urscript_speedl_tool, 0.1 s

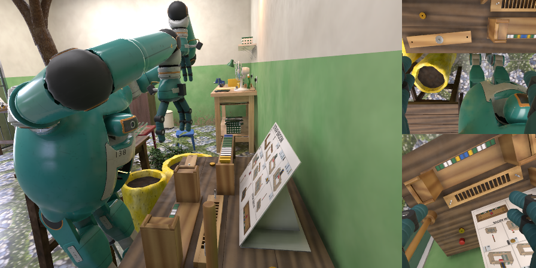R -86 173 648, 0 100 0, 49 0 87, 96, tips 0 -58 146, 12 54 147, -12 54 147. L -71 43 931, 0 100 0, -20 0 -98, 126, tips 0 75 145, 12 -74 147, -12 -74 147. Base. Camera 504, -2 28 96, 100 6 0

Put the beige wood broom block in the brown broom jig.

speedl(in_tool([-0.041, 0.034, 0.087, -0.03, -0.01, 0.66]), a=5) # right
rq_move(77) # right
set_thumb([0.000, 0.026, 0.002]) # right
set_index([0.000, -0.027, 0.002]) # right
set_middle([0.000, -0.027, 0.002]) # right
speedl(in_tool([0.000, 0.000, 0.000, 0.00, 0.00, 0.00]), a=5) # left
rq_move(0) # left
set_thumb([0.000, 0.000, 0.000]) # left
set_index([0.000, 0.000, 0.000]) # left
set_middle([0.000, 0.000, 0.000]) # left
set_base([0.000, 0.000, 0.00])
